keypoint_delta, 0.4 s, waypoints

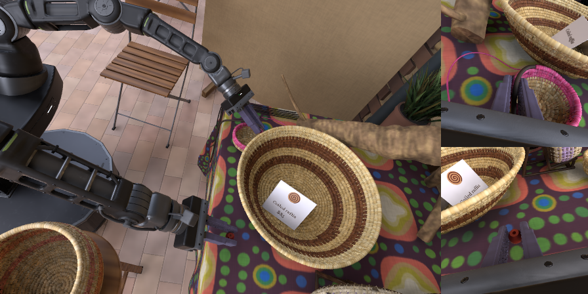R 122 616 150, 86 50 -9, -10 0 -99, 21. L 226 613 508, 69 50 -53, -59 -3 -81, 13. Camera 659, 13 82 56, 99 -15 0

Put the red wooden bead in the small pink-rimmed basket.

R457449618486512534503509544 L498500497505501507500499499
